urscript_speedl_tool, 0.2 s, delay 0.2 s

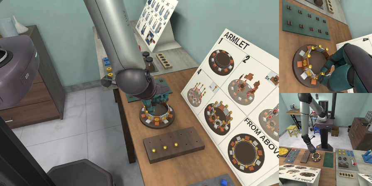R 18 454 451, 10 99 -4, 37 0 93, 0, tips 16 37 125, 17 56 125, 6 45 62, -10 43 56, -22 42 51. Base. Camera 525, -4 64 77, 100 7 0

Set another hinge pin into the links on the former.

speedl(in_tool([0.002, 0.000, 0.012, 0.00, 0.00, 0.00]), a=5)
rq_move(255)
set_thumb([0.000, 0.000, 0.000])
set_index([0.000, 0.000, 0.000])
set_middle([0.000, 0.000, 0.000])
set_ring([0.000, 0.000, 0.000])
set_little([0.000, 0.000, 0.000])
set_base([0.000, 0.000, 0.00])
